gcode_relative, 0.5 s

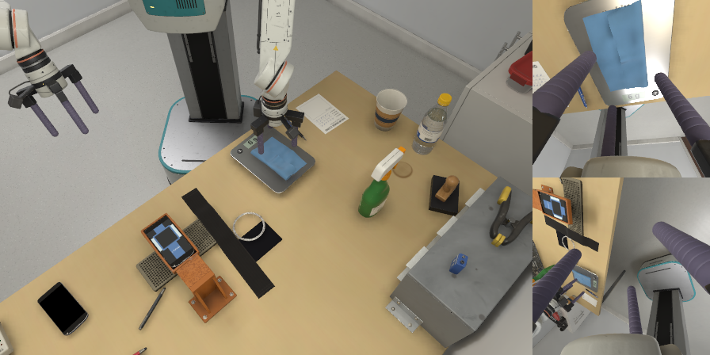R 594 -166 240, 30 30 -91, 29 -93 -21, 116. L 506 327 87, 0 0 -100, 74 -68 0, 97. Camera 1229 370 980, -55 -6 -83, -6 100 -3

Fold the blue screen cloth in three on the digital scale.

T1 G91 G1 X0.0 Y-0.1 Z-0.1
T2 G91 G1 X19.3 Y2.9 Z-42.7 A-0.5 B-0.5 C0.1 S54.1
